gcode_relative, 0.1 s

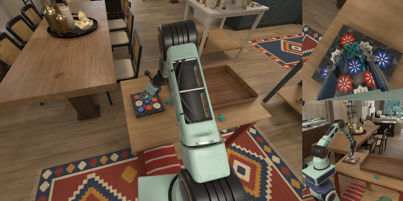R 636 131 69, 30 43 -85, 82 -57 1, 37. Base. Camera -3 129 762, 64 -5 -76, -8 -100 0

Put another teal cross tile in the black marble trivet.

G91 G1 X-0.9 Y-0.1 Z-1.1 A0.0 B0.0 C0.0 S27.5
